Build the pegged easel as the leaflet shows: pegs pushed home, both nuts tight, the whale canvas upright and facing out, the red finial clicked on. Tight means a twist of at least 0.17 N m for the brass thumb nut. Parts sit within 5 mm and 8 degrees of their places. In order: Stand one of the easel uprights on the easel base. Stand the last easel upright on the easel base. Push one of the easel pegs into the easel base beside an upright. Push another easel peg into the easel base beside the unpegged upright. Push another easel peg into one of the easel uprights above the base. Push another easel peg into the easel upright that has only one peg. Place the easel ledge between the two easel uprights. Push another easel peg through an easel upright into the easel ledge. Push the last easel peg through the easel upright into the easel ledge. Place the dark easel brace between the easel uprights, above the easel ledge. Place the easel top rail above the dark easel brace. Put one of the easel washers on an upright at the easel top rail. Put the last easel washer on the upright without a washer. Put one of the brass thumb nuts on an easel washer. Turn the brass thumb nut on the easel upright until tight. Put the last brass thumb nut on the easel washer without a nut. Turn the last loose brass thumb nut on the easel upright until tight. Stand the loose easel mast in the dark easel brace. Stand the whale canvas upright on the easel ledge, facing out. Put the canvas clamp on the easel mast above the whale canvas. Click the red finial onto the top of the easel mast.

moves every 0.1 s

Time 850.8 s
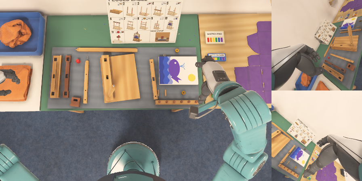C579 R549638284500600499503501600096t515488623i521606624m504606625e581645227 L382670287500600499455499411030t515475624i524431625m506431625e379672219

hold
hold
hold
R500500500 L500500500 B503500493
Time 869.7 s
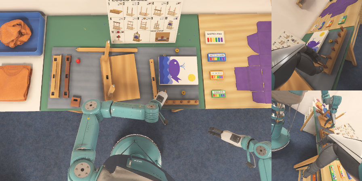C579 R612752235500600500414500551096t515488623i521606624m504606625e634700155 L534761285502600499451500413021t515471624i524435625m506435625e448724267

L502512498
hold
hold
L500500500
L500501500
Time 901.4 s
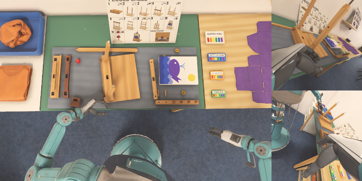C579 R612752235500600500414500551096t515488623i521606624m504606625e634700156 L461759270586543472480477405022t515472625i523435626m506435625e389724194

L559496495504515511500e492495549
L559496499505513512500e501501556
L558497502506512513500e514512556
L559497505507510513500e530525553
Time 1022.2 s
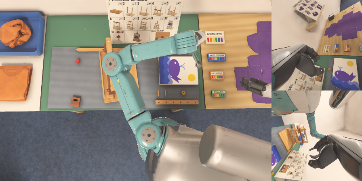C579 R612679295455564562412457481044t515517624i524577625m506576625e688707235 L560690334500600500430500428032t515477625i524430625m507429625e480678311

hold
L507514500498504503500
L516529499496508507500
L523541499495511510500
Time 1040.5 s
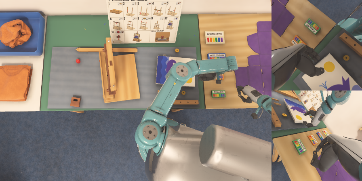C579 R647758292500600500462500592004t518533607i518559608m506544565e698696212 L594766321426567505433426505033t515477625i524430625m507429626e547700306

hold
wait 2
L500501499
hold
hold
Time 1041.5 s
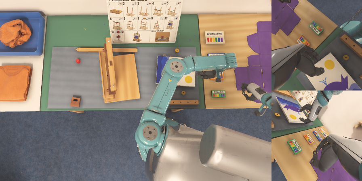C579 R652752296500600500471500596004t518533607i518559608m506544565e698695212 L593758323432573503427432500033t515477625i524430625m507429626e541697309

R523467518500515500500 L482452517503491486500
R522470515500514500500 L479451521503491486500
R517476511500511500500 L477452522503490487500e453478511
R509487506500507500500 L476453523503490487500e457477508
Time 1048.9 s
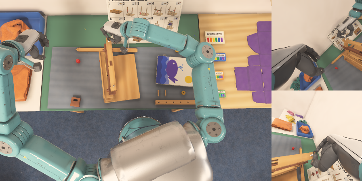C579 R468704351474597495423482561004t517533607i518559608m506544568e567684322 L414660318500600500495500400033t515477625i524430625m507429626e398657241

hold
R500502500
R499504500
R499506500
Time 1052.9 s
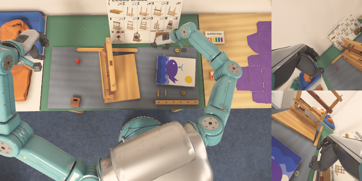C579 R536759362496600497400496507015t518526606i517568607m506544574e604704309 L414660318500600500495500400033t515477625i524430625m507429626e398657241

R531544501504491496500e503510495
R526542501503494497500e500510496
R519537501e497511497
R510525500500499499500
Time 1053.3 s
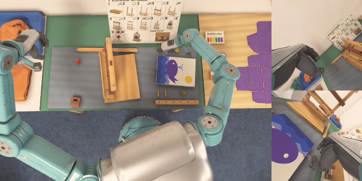C579 R546776363500600499400500500015t518526606i517568607m506544574e604709307 L414660318500600500495500400033t515477625i524430625m507429626e398657241

R504512500
hold
hold
hold
R499507501501500500500
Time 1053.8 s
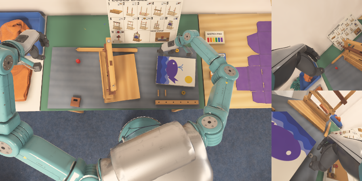C579 R546777362500600499400500499015t518526606i517568607m506544574e603710307 L414660318500600500495500400033t515477625i524430625m507429626e398657241

R499515501
R499517500
R499513500
R500511500
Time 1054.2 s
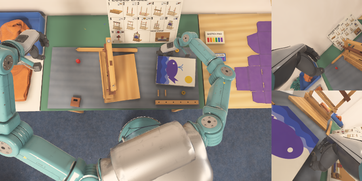C579 R546783363500600500400500499015t518526606i517568607m506544574e601713307 L414660318500600500495500400033t515477625i524430625m507429626e398657241

R500510500
R500507500
hold
hold
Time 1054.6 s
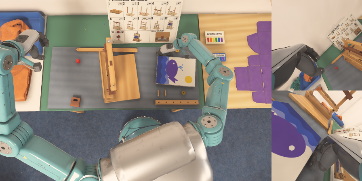C579 R546786363500600500400500499015t518526606i517568607m506544574e600714307 L414660318500600500495500400033t515477625i524430625m507429626e398657241

Rt500505500i500496501
hold
Ri501496501
Ri501495500
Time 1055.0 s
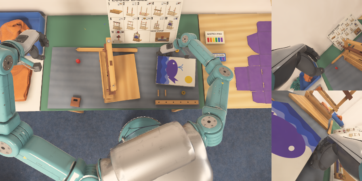C579 R546786363500600500400500499009t518530606i518564608m506544574e600714307 L414660318500600500495500400033t515477625i524430625m507429626e398657241

Rt500501500i501495500
Rt500502500i500495500
Rt500502500i500496500
R500498500t500503500i500496500
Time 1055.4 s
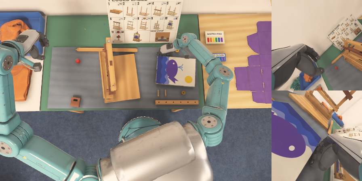C579 R546786363500600500400500499005t517532607i518559608m506544574e600714307 L414660318500600500495500400033t515477625i524430625m507429626e398657241

R500487500t500500499i500499499
R499472499t501502498i501497498m500500497
R496457497
R493450494t500502499i500498499m500500497
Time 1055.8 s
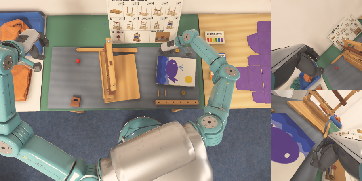C579 R545773362500600500400500499005t518532606i519559608m506544572e604710307 L414660318500600500495500400033t515477625i524430625m507429626e398657241

R488448491m500500497e516476501
R484449487499500501500i500497499m500500497
R480452483498500502500t500502499m500500497
R476455480497499503500i501496499
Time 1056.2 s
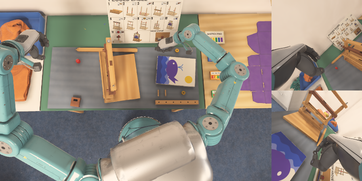C579 R539754357499600500400499499004t518532606i518559608m507544569e610701307 L414660318500600500495500400033t515477625i524430625m507429626e398657241

R473458477497498503500i501496498m500500498
R471460475497499503500t500503498i501495498m500500498
R469463473497499503500t500503499
R468465472498498503500i500498500m500500498
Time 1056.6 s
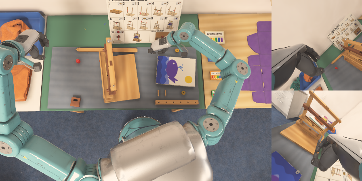C579 R525736345495600496400495498000t518535605i519555606m507544566e609697309 L414660318500600500495500400033t515477625i524430625m507429626e398657241

R468466471498498503500t500503502i500498502m500500508e491490508
R467467470498499503500t500503502i500497502
R467467469499499503500t500503501i500497501
R467468469500498503500t500504500
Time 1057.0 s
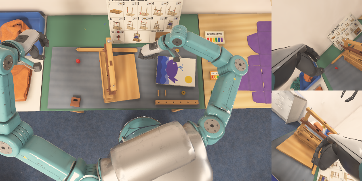C579 R511722332491599495401491496000t518538607i519552608m507544574e605693312 L414660318500600500495500400033t515477625i524430625m507429626e398657241

R468468469500498503500t500505500
R467469468500498504500t500500499
R467469468500498504500t500502498i501496498m500500499
R467470467500498504500t500503497i501495497m500500497
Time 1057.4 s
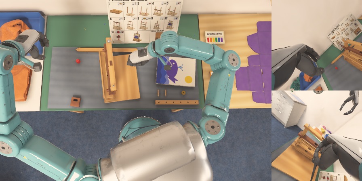C579 R499710321487599495401487493000t518539606i519552608m507544574e595690317 L414660318500600500495500400033t515477625i524430625m507429626e398657241

R467472466501498503500e471485511
R466475465501498503500m500500497e469484510
R465479463502497504500m500500497
R465485463502497504500m500500497
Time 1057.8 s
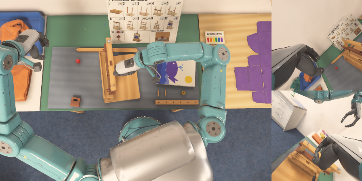C579 R483699304482598496402482489000t517540606i519551607m507544570e582684321 L414660318500600500495500400033t515477625i524430625m507429626e398657241

R470496469502498503500m500500497
R478506476501499502500m500500497
R488506487501499502500m500500497
Rm500500497
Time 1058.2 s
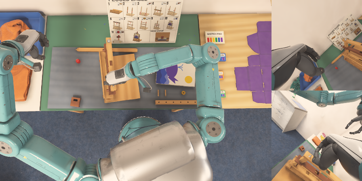C579 R475700296480598498403480487000t517540606i519551607m507544566e572683322 L414660318500600500495500400033t515477625i524430625m507429626e398657241

hold
hold
hold
R505491503499501500500
R512484509499502499500
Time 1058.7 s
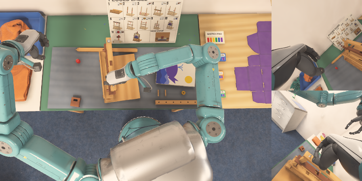C579 R475698296480598498403479487000t517540606i519551607m507544565e573683322 L414660318500600500495500400033t515477625i524430625m507429626e398657241

R521495520498504499500
R528513530498506498500
R529528535498507497500
R527534535498507497500
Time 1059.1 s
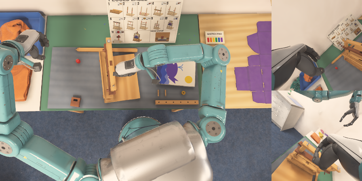C579 R486702307482598497402482495000t517540606i519551607m507544565e584686321 L414660318500600500495500400033t515477625i524430625m507429626e398657241

R524538534498507497500e531516490
R522540534498507497500e527514490
R521541534499507497500
R520541534499507497500
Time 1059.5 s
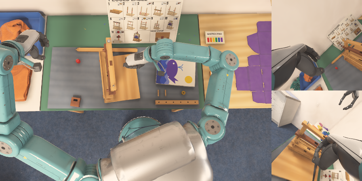C579 R496718321485599495401485506000t517540606i519551607m507544565e596693316 L414660318500600500495500400033t515477625i524430625m507429626e398657241

R519541534500507496500
R518541534500508496500
R518541534500508496500
R518541534501508496500
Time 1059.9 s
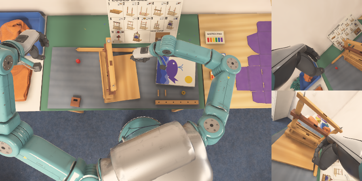C579 R504735336490599496402491517000t517540606i519551607m507544565e600698313 L414660318500600500495500400033t515477625i524430625m507429626e398657241

R517542533501508496500
R516542533502508496500
R515542532502507495500e496509499
R515543533502507495500e493509500
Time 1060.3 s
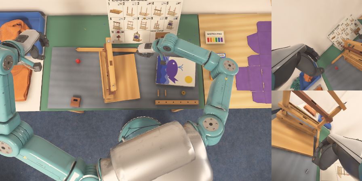C579 R511753350496600498404497527000t517540606i519551607m507544565e599703312 L414660318500600500495500400033t515477625i524430625m507429626e398657241

R515543533502507496500
R514543530501505497500
R511539523501503499500
R507531516
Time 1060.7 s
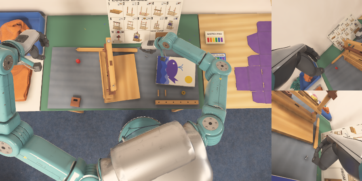C579 R517771362500600499406500534000t517540606i519551607m507544565e594709312 L414660318500600500495500400033t515477625i524430625m507429626e398657241

R503518509
R501506504
hold
hold
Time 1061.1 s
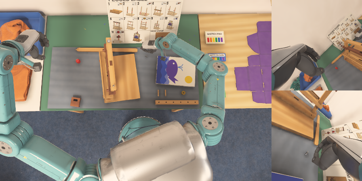C579 R518775364500600500406500534000t517540606i519551607m507544565e593711312 L414660318500600500495500400033t515477625i524430625m507429626e398657241

R503508498
R506517496
R507520495
R505517495
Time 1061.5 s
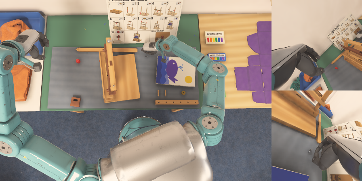C579 R519781363500600500406500534000t517540606i519551607m507544565e593713310 L414660318500600500495500400033t515477625i524430625m507429626e398657241

R502511494
R499505493
R498501493
R497499493t501503499i501497499
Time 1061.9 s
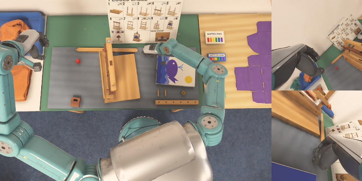C579 R520784360500600500406500534000t517540606i519551607m507544565e594714309 L414660318500600500495500400033t515477625i524430625m507429626e398657241

R498492495500501499500
R499486498500503499500
R498486498500510500500t500501499i499500499m500500502
R496492497500516500500i499502499m499500506
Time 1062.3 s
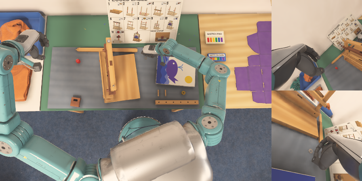C579 R519780359501600500407501537000t518540606i520551608m507544565e597712309 L414660318500600500495500400033t515477625i524430625m507429626e398657241

R495496496500519500500t500494500i498509500e504498499
R495497496500519500500t500498500i500504500
R494496496500519500500t500493501i499508501m500500502
R495497496500517500500t500490502i499510500m500500502
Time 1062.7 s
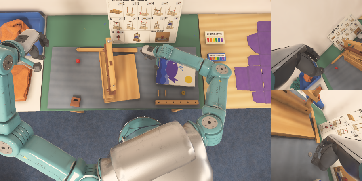C579 R517778357501600500422501563000t518536606i519557608m506544571e597713308 L414660318500600500495500400033t515477625i524430625m507429626e398657241

R497497498500511501500t499489501i498511500m500500502
Rm500500502
R500500500500501500500t500497499m500500502
Rm500500502
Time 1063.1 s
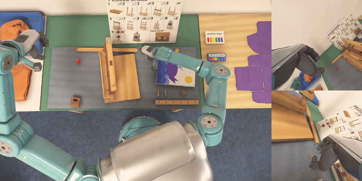C579 R516777356500600500429500571015t517526607i517568608m506544573e597714308 L414660318500600500495500400033t515477625i524430625m507429626e398657241

hold
R500504500
R500512501
R500516501
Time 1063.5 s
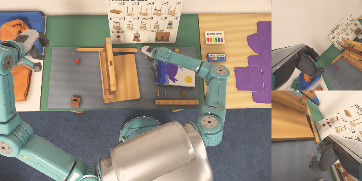C579 R516779357500600500429500571015t517526606i517569608m506544574e597715308 L414660318500600500495500400033t515477625i524430625m507429626e398657241

R500515501
R500513500
R501513500
R500510500
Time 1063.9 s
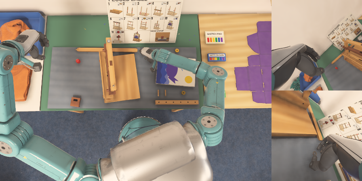C579 R516785357500600500429500570015t517526606i517569608m506544574e595718307 L414660318500600500495500400033t515477625i524430625m507429626e398657241

hold
hold
Rt500503500i500498501
Rt500505500i500496501
hold
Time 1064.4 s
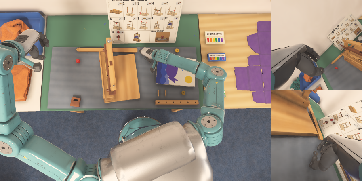C579 R516786357500600500429500571012t517528606i517566607m506544574e595718307 L414660318500600500495500400033t515477625i524430625m507429626e398657241

Ri500495500
Rt500502500i500495500
hold
Rt500502500i500496501
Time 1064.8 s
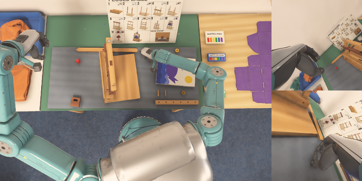C579 R516786357500600500429500570006t517531606i518562607m506544574e595718307 L414660318500600500495500400033t515477625i524430625m507429626e398657241

Rt500502500i500496501
R501500499t500503500i500496500
R501498499t500500499i500499499
R501495499t501502498i501497498m500500497
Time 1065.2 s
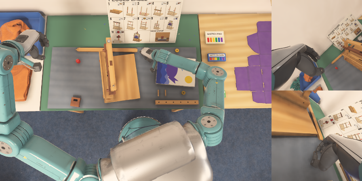C579 R516786357500600500429500570005t517532607i518560608m506544574e595718307 L414660318500600500495500400033t515477625i524430625m507429626e398657241

R500491500
R500489500t501503499m500500497
R500487500t500502499i500497499m500500497
R500489500m500500497
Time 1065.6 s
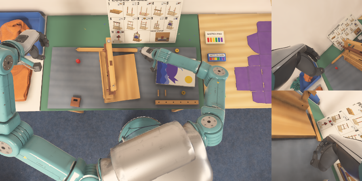C579 R516781357500600500429500571005t518532607i518560608m506544571e596716307 L414660318500600500495500400033t515477625i524430625m507429626e398657241

hold
R500499500
hold
hold
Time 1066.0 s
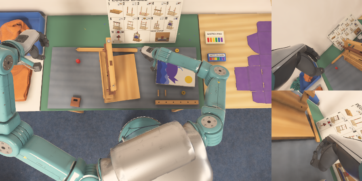C579 R516780357500600500429500570005t518532607i518560608m506544568e596716307 L414660318500600500495500400033t515477625i524430625m507429626e398657241

R495486493501494502500
R490470485501488504500
R487458479501485504500e512480504
R486454475501483504500e511479505
